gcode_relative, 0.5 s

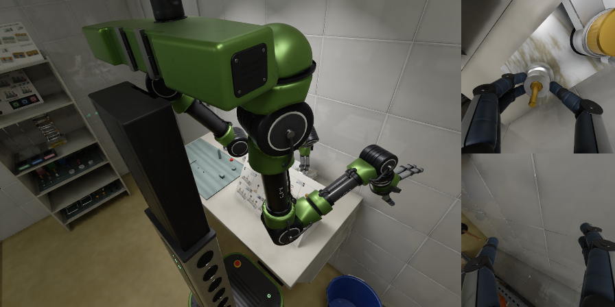R 539 -437 294, 78 -37 -50, 51 -9 86, 126, tips 0 -75 146, 12 74 147, -12 74 147. L 598 -12 107, -8 -7 -99, 74 66 -10, 33, tips 0 25 144, 12 -25 146, -12 -25 146. Base. Camera -224 -472 939, 48 63 -61, 73 -67 -12

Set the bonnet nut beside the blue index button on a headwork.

T2 G91 G1 X0.7 Y-1.6 Z1.0 A0.3 B-0.5 C-32.1 S17.9
